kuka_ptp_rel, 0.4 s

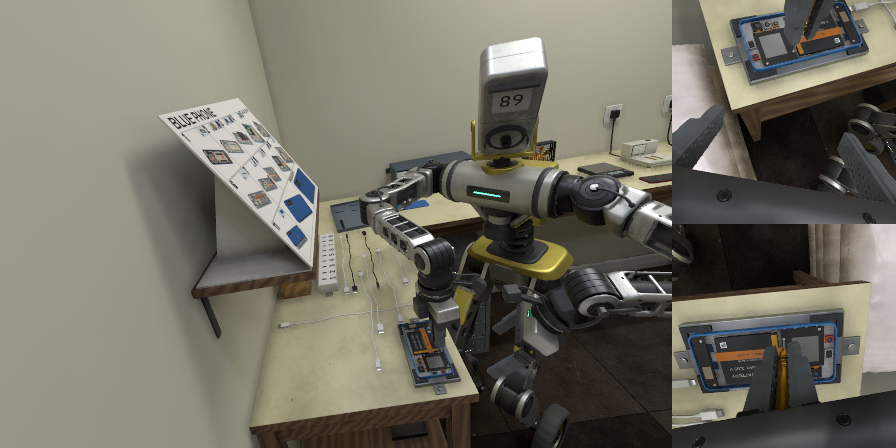R joints 92 -3 -91 69 -88 89 -79, 455 82 61, 0 0 -100, 48 88 0, 9. L joints 50 71 -51 122 94 -61 -23, 406 189 67, 25 -56 -79, -92 -40 0, 107. Torso joints 331. Base. Camera 899 425 612, -51 -75 -41, -77 62 -17

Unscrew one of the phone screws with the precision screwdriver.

R: PTP_REL {A1 0.33, A2 -0.04, A3 -0.45, A4 -0.05, A5 0.50, A6 -0.24, A7 46.36}
R: GRIP(0.0)
